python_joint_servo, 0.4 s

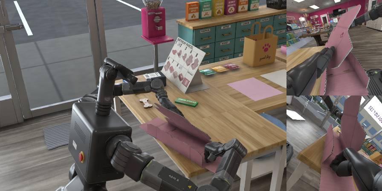R joints 73 58 -58 96 120 -67 -62, 504 -187 775, 2 29 -96, 4 96 29, 0, tips 13 48 122, 21 49 125, 4 51 124, -12 51 121, -28 53 109. L joints 85 55 -69 93 131 -70 -36, 481 153 818, -37 -35 -86, -32 92 -23, 30, tips 57 -104 74, 27 -143 97, 4 -154 102, -17 -142 101, -40 -123 85. Torso joints 129. Base. Camera -290 -1135 1738, 40 80 -45, 88 -47 -5
right.servo_j([1.278, 1.007, -1.006, 1.679, 2.094, -1.162, -1.087])
right.gripper.move(0.000)
right.move_thumb(0.013, 0.048, 0.122)
right.move_index(0.021, 0.049, 0.125)
right.move_middle(0.004, 0.051, 0.124)
right.move_ring(-0.012, 0.051, 0.121)
right.move_little(-0.028, 0.053, 0.109)
left.servo_j([1.491, 0.953, -1.213, 1.618, 2.286, -1.218, -0.629])
left.gripper.move(0.030)
left.move_thumb(0.057, -0.104, 0.074)
left.move_index(0.027, -0.143, 0.097)
left.move_middle(0.004, -0.154, 0.102)
left.move_ring(-0.017, -0.142, 0.101)
left.move_little(-0.040, -0.123, 0.085)
torso.move(0.129)
base.move(0.000, 0.000, 0.000)

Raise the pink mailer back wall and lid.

right.servo_j([1.264, 1.000, -1.018, 1.677, 2.077, -1.151, -1.095])
right.move_thumb(0.019, 0.073, 0.107)
right.move_index(0.019, 0.032, 0.117)
right.move_middle(0.005, 0.043, 0.121)
left.servo_j([1.492, 0.959, -1.213, 1.636, 2.272, -1.208, -0.625])
left.gripper.move(0.031)
left.move_thumb(0.059, -0.103, 0.075)
left.move_middle(0.004, -0.153, 0.102)
left.move_ring(-0.017, -0.145, 0.097)
torso.move(0.128)
